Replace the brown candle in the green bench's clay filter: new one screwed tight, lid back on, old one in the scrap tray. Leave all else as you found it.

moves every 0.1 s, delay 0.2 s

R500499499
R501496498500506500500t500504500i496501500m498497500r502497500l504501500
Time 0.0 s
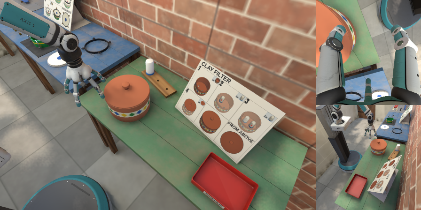C550 R417649397500600500412500547158t500410647i585472647m553573647r447573647l415472647e377514338

R502490497500516500500t500507500i493502500m496494500r504494500l507502500
R504486493500528500500t500510500i491503500m494492500r506492500l509503500
R506485488500539500500t500510500i491503500m494492500r506492500l509503500
R511487482500545500500t500508500i490503500m494492500r506492500l510503500
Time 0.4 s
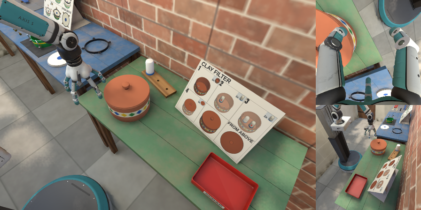C550 R418647396500600500421500561152t500416647i580474647m550568647r450568647l420474647e376513337

R516492476500546500500t500506500i490503500m494492500r506492500l510503500
R519497473500544500500t500505500i490504500m494491500r506491500l510504500
R518500471500542500500t500506500i490504500m494491500r506491500l510504500
R515502473500537500500t500507500i490504500m493491500r506491500l510504500
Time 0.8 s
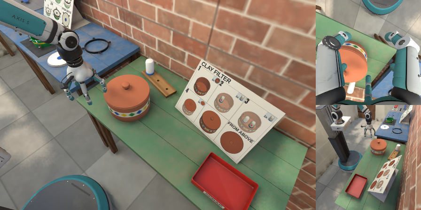C550 R423642388500600500476500597128t500426647i568478647m542558647r458558647l432478647e376510331

R513502478500530500500t500507500i490503500m493491500r507491500l510503500
R511501484500523500500t500508500i489503500m493491500r507491500l511503500
R507500489500517500500t500508500i489503500m493491500r507491500l511503500
R503500493500510500500t500509500i489504500m493491500r507491500l511504500
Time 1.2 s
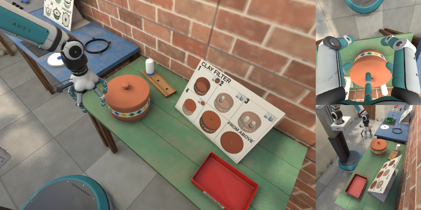C550 R430643378500600500527500596105t500435647i556482647m534547647r466547647l444482647e378509327

Rt500508500i489504500m493491500r507491500l511504500
Rt500509500i489504500m493490500r507491500l511504500
R500499499t500510500i489503500m493491500r507491500l511503500
Rt500511500i494502500m497495500r503495500l506502500
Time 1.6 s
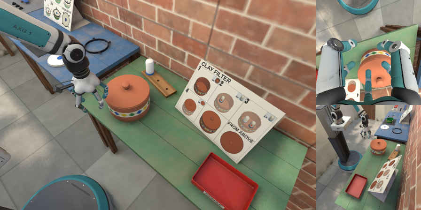C550 R431644375499600500539500592080t500445647i543486647m526536647r474536647l457486647e379509326

Rt500511500i495501500m498496500r503496500l505501500
Rt500511499
R499498498t500506500
Rt500502499i498501499m498498499r502498499l502501499
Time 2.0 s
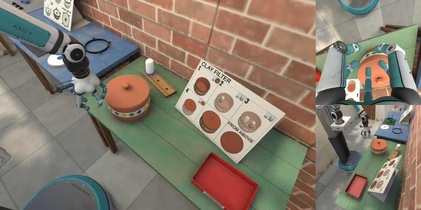C550 R431644375500600500539500592060t500459647i534489647m521529647r479529647l466489647e379509326

R500499498t500502500i500500499m500500499r500500499l500500499
hold
Ri501500500l499500500
B501500500
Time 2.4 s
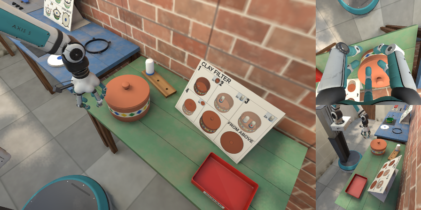C550 R431643375500600500539500592054t500464646i532489646m520528646r480528646l468489646e378509325

B506498500
B516496500
B527493499
R502501502499500500500 B536491499
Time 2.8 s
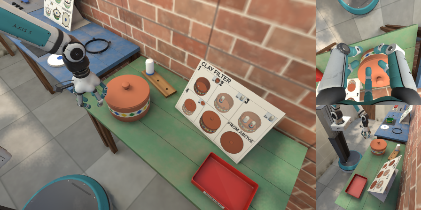C550 R432643376500600501539500592054t500465647i533489646m521528646r480529646l467489646e379509326

B542490499
B546489499
B546489499
B544489500
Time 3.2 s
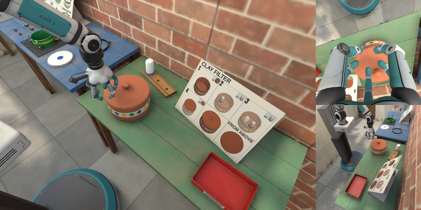C550 R444643389500600500539500592054t500465647i533489646m521528646r480529646l467489646e389509337

B539490500
B532492499
B523494499
B513497500
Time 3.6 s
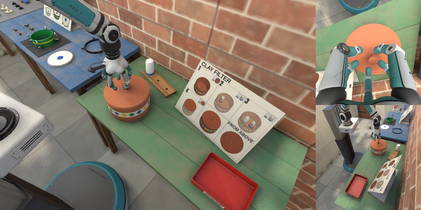C550 R457644403500600500539501592054t500465647i533489646m521528646r480529646l467489646e402509352

hold
hold
hold
hold
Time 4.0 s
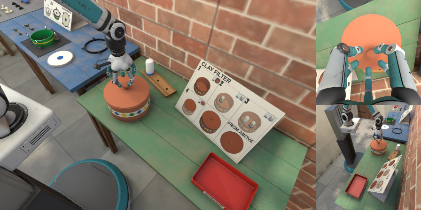C550 R460643406500600500539500592054t500465647i533489646m521528646r480529646l467489646e407509357

hold
R501504506
R501510511t500502500i499500500m499500500r500499500l501500500
R500517510t500501500m500500501r500500501
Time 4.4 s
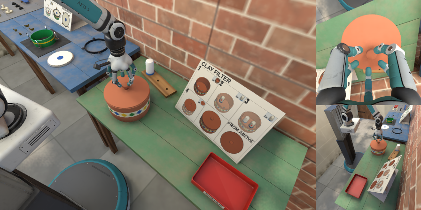C550 R460644407500600500539500592054t500465647i533489646m521528646r480529646l467489646e407509357

R500520506t500506498i492503498m495494498r505493498l508503498
R500518501t500501500i499500500m500499500r500499500l501500500
R499513499t500504500i498501500m498498500r502498500l502501500
R499506498i498501501m499498501r502498501l502501501
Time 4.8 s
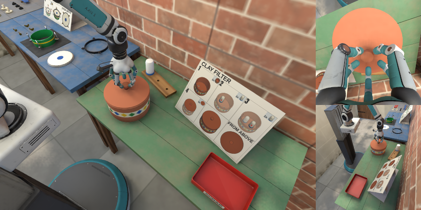C550 R460651411500600499539501592047t500469646i529490646m519526646r481526646l470490646e411513362

Rt500504501m498497501
Rt500504500i496501500m497496500r502496500l504501500
Rt500505500i496501500m497496500r503496500l504501500
Rt500501500i496501500m497496500r503496500l505501500
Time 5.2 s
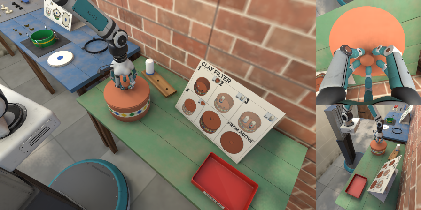C550 R460654411500600500539500592042t500472647i528491646m517524647r483524647l472491646e413514364

Ri496501500m497496500r503496500l499500500
R500499499i496501500m497496500r503496500
R500497499i496501500m497496500r500499500
R501491498i500501500m497496500
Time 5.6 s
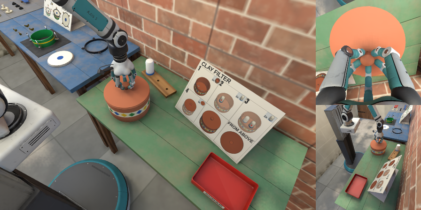C550 R460654410500600500539500592035t500473647i523492646m514519647r486520647l473491647e412514364

R501486498t500504499i496502498m497496498r504495498l504501499
R501482498t500514494i482506490m489485489r512483490l518505492
R500481497t500517492i478507488m487482487r514480487l523507489
R500484498t500514493i482506489m489485489r512484488l519506489
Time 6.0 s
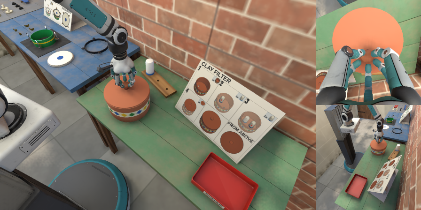C550 R461650410500600500539500592027t500475646i521494646m511515646r488517646l474492646e411513362

R500490499t500494505i509498506m505507507r496507506l491497506
R500495499t500494506i507499507m504506507r498506507l492499507
R500498499t500497504i505500505m503504505r499504505l494500506
Rt500503501i499501502m499499502r502499502l501501502
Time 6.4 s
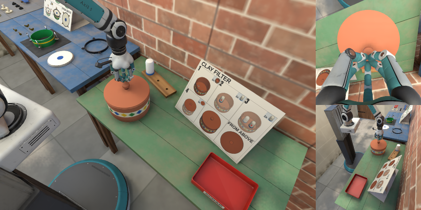C550 R461644410500600500539500592010t500483644i512495643m507509643r492509643l485494643e408510359

Rt500505500i496502500m497497500r503496500l504502500
Rt500505500i495502500m497496500r503496500l505502500
Rt500505500i495502500m497495500r504495500l505502500
Rt500505500i495502500m496495501r505494502l505501500
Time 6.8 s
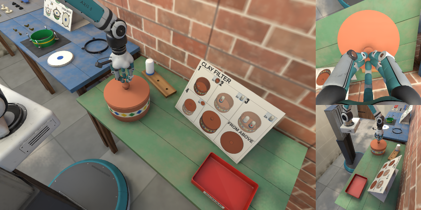C550 R461644410500600500539500592010t500485647i513496647m507510647r493510647l484495647e408510359

Rt500505500i493502500m495494501r505494501l506502500
Rt500506499i491503501l506502499
Rt500498499i501500498m501501497r500502496l500500499
Rt500494499i505498496m504505495r496507496l496499498
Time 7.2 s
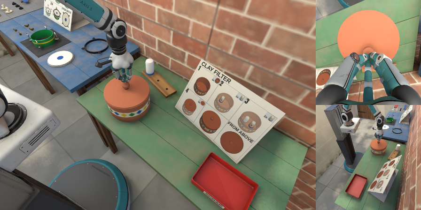C550 R461644410500600500539500592005t500489648i511496650m506508651r493508652l488496648e408510359

Rt500490500i511497498m507510498r495509496l493498499
Rt500489500i511497498m507510498r492512499l491497500
Rt500489499i511497499m507510499r493510499l489497500
Rt500490499i511497499m507509499r493510499l489496500
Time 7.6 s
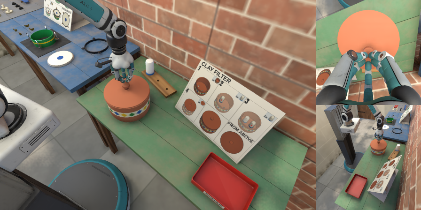C550 R461644410500600500539500592018t500482647i517495648m510514648r490513647l484495647e408510359

Rt500489500i512496500m507510500r493509499l488496500
Rr495507500
Ri505498500
hold
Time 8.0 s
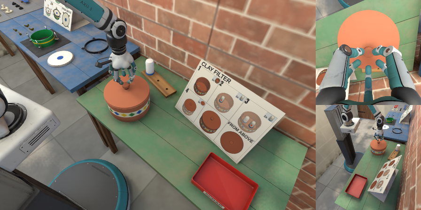C550 R461644410500600500539500592046t500468647i529491647m518525647r482525646l471490647e408510359

R500503499t500502500i499500500m499499500r501499500l501501500
R500511500r501499500l502501500
R500517500m499499500
R501519500
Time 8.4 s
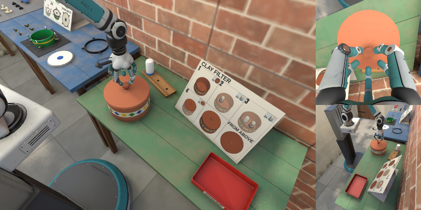C550 R461645410500600500539500592050t500467647i532490647m519527647r481527647l468490647e408511359

R500517499t500504500i496501500m498497500r502497500l503501500
R500512499t500506500i495502500m497496500r503496500l505502500
R499506499i494502500m497496500r503496500l505502500
Rt500506500i494502500m497496500r503496500l505502500
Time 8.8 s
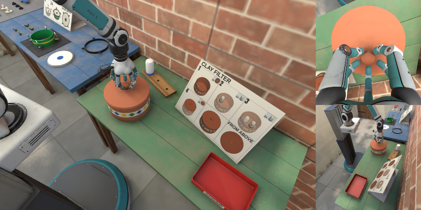C550 R461653410500600499539501592045t500470647i530490647m518525647r482525647l471491647e412514363

Rt500500499i494502500m497496500r503496500l505501500
R500500499i497501500m497496500r503496500l505501500
Rt500499499i499500499m497495500r503496500l501500500
Rm500499500r503496500
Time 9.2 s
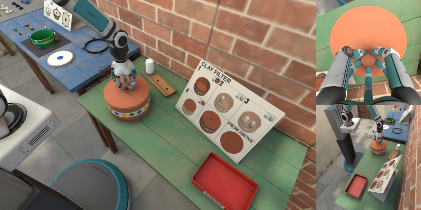C550 R461654410500600500539500592035t500473647i525492648m514520647r485520647l476492647e413514364

Rt500505498i490504495m495493496r504494496l509503495
Rt500515493i476508487m487483487r512483488l523508487
Rt500524487i465512477m480473478r519474478l533511477
R500498499t500525486i463512475m479472476r520472476l535511475
R500497499m480472476
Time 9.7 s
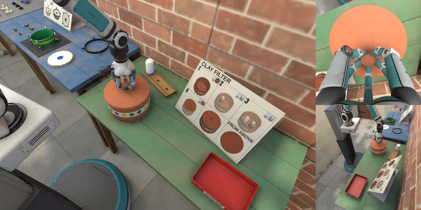C550 R461654410500600500539500592030t500475646i523493646m513518646r487517646l478493646e413515364

R499495499r520473476
R499493499l535510475
R499489500
R500486500
R500481499
R500480499
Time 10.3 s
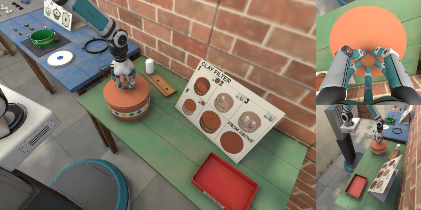C550 R461653410500600500539500592029t500475646i523493647m512518646r487517646l478493646e412514363

R500483499
R500487499
R500490499
hold
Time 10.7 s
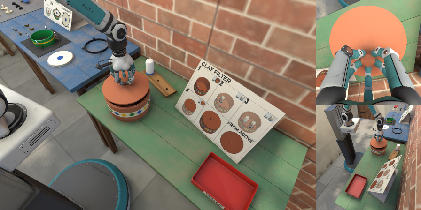C550 R461646410500600500539500592029t500475646i523493647m512518646r487517646l478493646e409511360

hold
hold
Ri464511474r521473476l535509476
R501497498
R507496493
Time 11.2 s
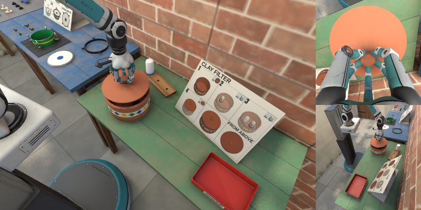C550 R461644410500600500539500592029t500475646i523493647m512518646r487517646l478493646e408511359

R515496486
R524496476
R532496468
R536495463
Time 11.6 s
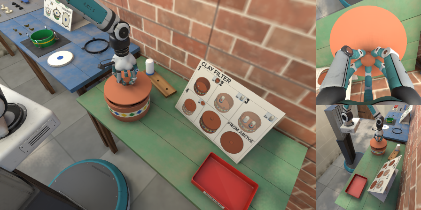C550 R465644406500600500539500592029t500475646i523493647m512518646r487517646l478493646e409511358

R537496462
R537497462
R538497463
R539499463
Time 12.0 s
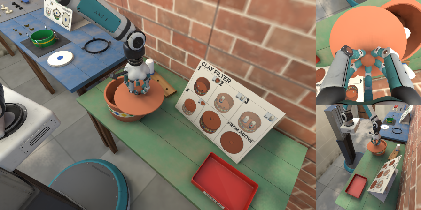C550 R481644390499600500539500592029t500475646i523493647m512518646r487517646l478493646e415512353

R539502463
R537509464
R534517467
R523531476
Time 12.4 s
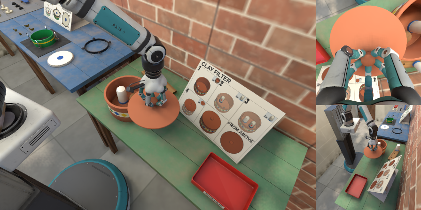C550 R498645374499600500539500592029t500475646i523493647m512518646r487517646l478493646e424515348

R511544486
R502549495
R499547499
R498540501
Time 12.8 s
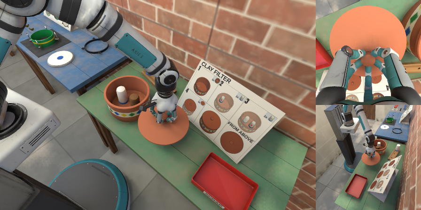C550 R507662365499600500539500592029t500475646i523493647m512518646r487517646l478493646e437525346

R497532501
R497522501t500524486m481473477r522474476l535508476
R498514500
R499510500
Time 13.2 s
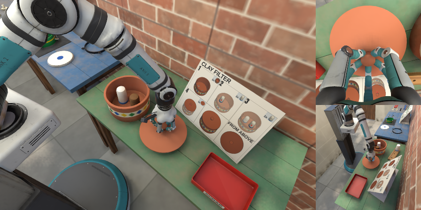C550 R506680365499600500539501592029t500475646i523493647m512518646r487517646l478493646e446535348

R499510500t500519490i471509482m484478484r517479483l528506483
R498505500t500507497i489503495m494492495r506492495l510502495
Rt500499500i500500501m500500501r500500501l500500501
R498500499i501500500m500501500r500501500l499500500
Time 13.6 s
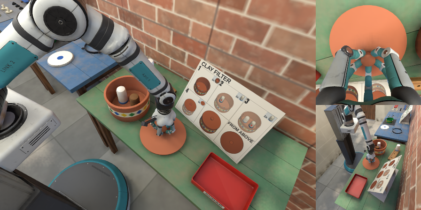C550 R507685365500600500539500592030t500475646i523492647m513518646r488517646l478493646e449540349

hold
Rt500500499i500500499m500500499r500500499l500500499
Rt500497499i502499499m502502499r499502499l498499499
Rt500493500i508497499m506507499r495507499l493497499
Rt500492501m507508500r494509500l492496500
Rt500496501i505498500m504506500r495506500l494498500
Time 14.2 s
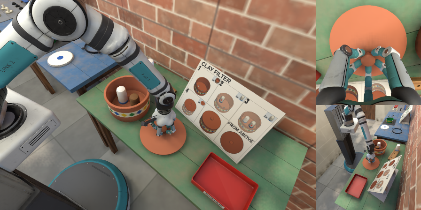C550 R507685365500600500539500592035t500472645i525492647m514520646r486519646l475493646e449540349

Rt500500501m501502501r498503501l498499501
hold
hold
Ri500501500
hold
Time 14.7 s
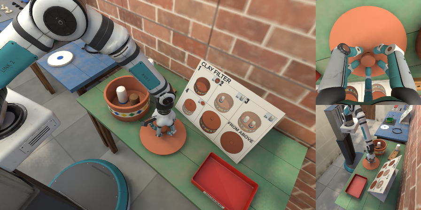C550 R506685365500600500539500592051t500467647i532489646m519527647r480527647l468490647e449540349

hold
hold
R498499500
R498498501
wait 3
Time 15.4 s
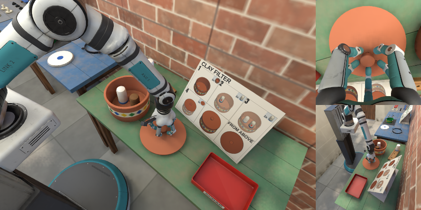C550 R506685365500600500539500592051t500467647i532490646m519527647r480527647l468490647e449540349

R499490499
R499480499500504500500t500498500i501499500m501502500r499501500l499500500
R497471501500522500500t500495500i504498500m503504500r497503500l496499500
R495467503500540500500
R492467507500547500500
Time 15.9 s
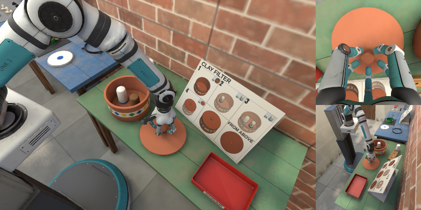C550 R506681365500600500542500591051t500466647i532490646m519527647r480527647l468490647e447537349

R490468509500548500500
R486470512500547500500r500501500
R483473515500547500500
R481476516500547500500
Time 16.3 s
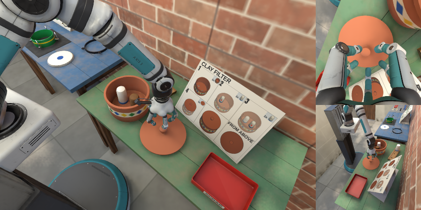C550 R503667368500600500588500547060t500462647i536488646m522530647r478530647l465489647e439528349

R481478518500546500500
R480481518500546500500
R480484518500546500500
R481487518501546500500
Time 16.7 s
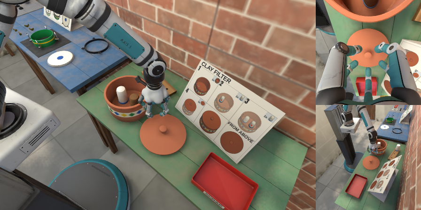C550 R496657375500600500598500478060t500462647i536488646m522531647r478531647l464489647e430520350

R479492519501545500500
R479495520500544500500
R479499520500544500500
R480502520501544500500
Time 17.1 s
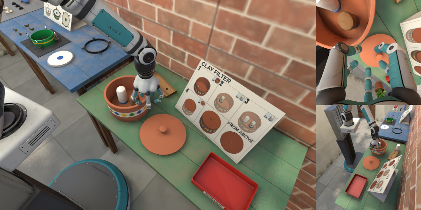C550 R488651384500600500561500421060t500462647i536488646m522531647r478531647l464489647e423516353

R479506520501544500500
R479510521500544500500
R480510521500541500500
R483509518501536500500
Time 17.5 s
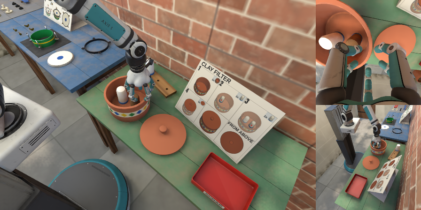C550 R479653393500600500499500400060t500462647i536488646m522531647r478531647l464489647e420515357

R486507513501528500500
R489505509500519500500
R493503505500511500500
hold
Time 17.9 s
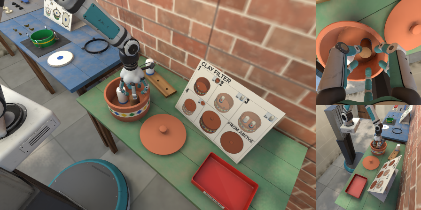C550 R472657402500600500448500415060t500462647i536488646m522531647r478531647l464489647e419517362

hold
R500499499
hold
hold
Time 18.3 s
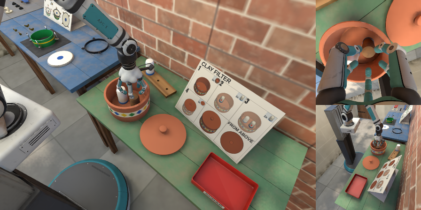C550 R470658403500600499440500420060t500462647i536488646m522531647r478531647l464489647e419517363

R500508500
R499516500
R499519500
R499518499t500502500i499501500m499498500r501498500l502501500
R499516499t500505500i496502500m497496500r503496500l506502500
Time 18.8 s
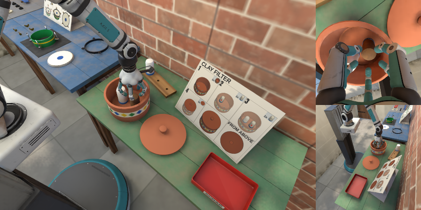C550 R470663404500600499440499420060t500462647i536488646m522531647r478531647l464489647e421519364

R499512500t500505500m497496500r503496500
Rt500505500i496501500m497496500r503496500l506502500
R500501499t500505500i496501500m497496500r503496500l506502500
R500499499t500505500i495501500m500499500r503496500l506502500
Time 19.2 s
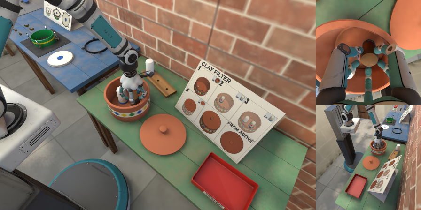C550 R469669404500600499440499420051t500467647i533490646m520527647r480527647l469490647e424523367

Rt500505500i500499500r503496500l506502500
Rt500500499i501500500r503495500l501500500
R500500499500494500500t500510496i486505494m490487494r508488494l515504493
R500500499500486500500t500520490i472509486m482475485r516478485l527508484
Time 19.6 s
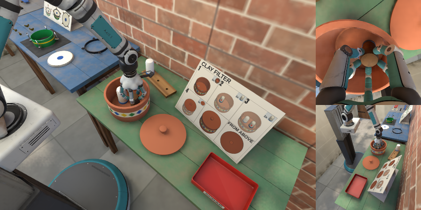C550 R469669404500600499440500420046t500471647i532490647m520527647r483524647l473492648e424523367

R500499499500477500500t500527485i463511477m477468477r522471476l535512475
R500499500501469500500i464509478m481468477r523473477l534514475
R499499500501460500500i465507479m484467478r525475477l533516476
R499499500500452500500t500524486i466505479m486466478r527476477
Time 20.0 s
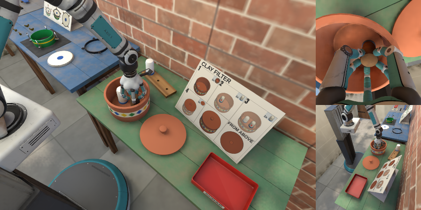C550 R470669404500600499462499408041t500473646i529494646m514527646r480520646l476489647e424523367

R499499500500447500500l533517475
R500499500500447500500
R501499500501447500500l533514476
R501500500501447501500
